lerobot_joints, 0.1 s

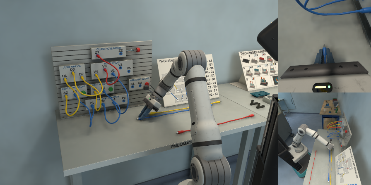R joints 66 30 98 43 68 -124, 402 -415 18, 52 38 -76, 59 -81 0, 12. Torso joints 340. Base. Camera 149 679 606, 22 -90 -37, -97 -24 0
{"j1.pos": 65.7, "j2.pos": 30.1, "j3.pos": 98.0, "j4.pos": 42.9, "j5.pos": 68.2, "j6.pos": -124.1, "grip.pos": 11, "t1.pos": 340.5, "forward.pos": 0.0, "left.pos": 0.0, "turn_left.pos": 0.0}

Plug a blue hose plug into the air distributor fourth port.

{"j1.pos": 65.6, "j2.pos": 29.8, "j3.pos": 97.8, "j4.pos": 42.7, "j5.pos": 68.5, "j6.pos": -123.0, "grip.pos": 0, "t1.pos": 340.6, "forward.pos": 0.0, "left.pos": -0.1, "turn_left.pos": 0.0}
